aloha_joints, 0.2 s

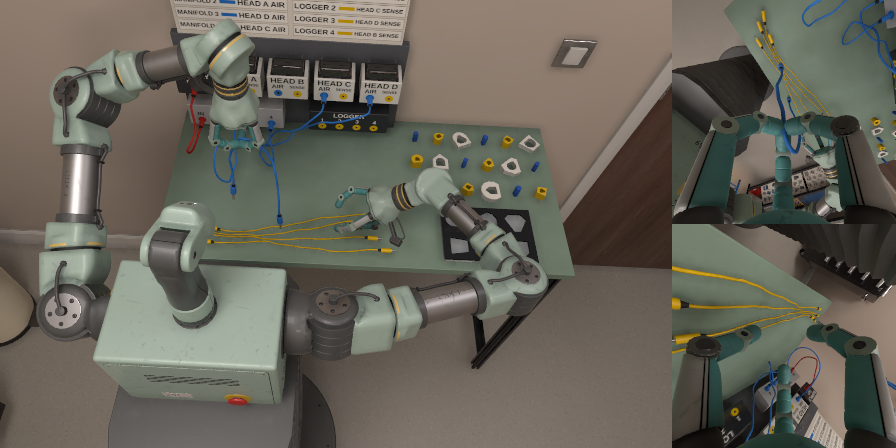R joints 70 77 -77 114 148 -70 -48, 392 -245 969, 0 77 -64, 1 64 77, 59, tips 0 -38 147, 33 19 147, -32 19 147. L joints 116 8 -71 89 -120 143 34, 393 -21 1219, 1 0 -100, 100 0 1, 0, tips 0 9 133, 7 -4 134, -4 -3 133. Torso joints 352. Base. Camera -296 -199 2035, 53 -2 -85, 4 -100 5
[2.026, 0.134, -1.238, 1.558, -2.089, 2.504, 0.599, 0.00, 0.000, 0.009, 0.133, 0.007, -0.004, 0.134, -0.004, -0.003, 0.133, 1.230, 1.340, -1.344, 1.989, 2.579, -1.228, -0.830, 0.42, 0.000, -0.038, 0.147, 0.033, 0.019, 0.147, -0.032, 0.019, 0.147, 0.352, 0.000, 0.000, 0.000]

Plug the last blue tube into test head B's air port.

[2.027, 0.134, -1.238, 1.558, -2.089, 2.504, 0.599, 0.00, 0.000, 0.004, 0.129, -0.001, 0.001, 0.127, 0.002, 0.002, 0.127, 1.230, 1.340, -1.344, 1.989, 2.579, -1.228, -0.830, 0.42, 0.000, -0.038, 0.147, 0.032, 0.018, 0.146, -0.033, 0.019, 0.147, 0.352, 0.000, 0.000, 0.000]
